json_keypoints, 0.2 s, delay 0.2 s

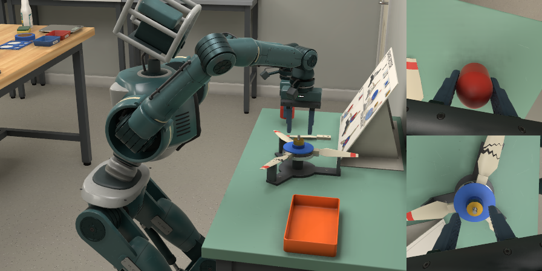R 462 -6 130, -1 0 -100, -100 -1 1, 48. L 384 373 45, 0 -2 -100, 0 100 -2, 49. Base. Camera 613 -1713 791, -23 90 -37, 97 24 -1
{"right": {"points": [463.1, -6.8, 250.4, 495.9, -5.9, 130.1, 428.3, -6.6, 130.7]}, "left": {"points": [384.0, 375.6, 164.7, 384.0, 408.1, 44.1, 384.0, 338.9, 45.4]}, "base": [0.0, 0.0, 0.000]}

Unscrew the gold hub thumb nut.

{"right": {"points": [463.1, -7.5, 251.0, 496.1, -6.4, 130.8, 428.4, -7.1, 131.2]}, "left": {"points": [380.5, 389.8, 137.3, 380.7, 418.4, 17.0, 381.3, 358.7, 17.6]}, "base": [-0.2, 0.1, 0.000]}
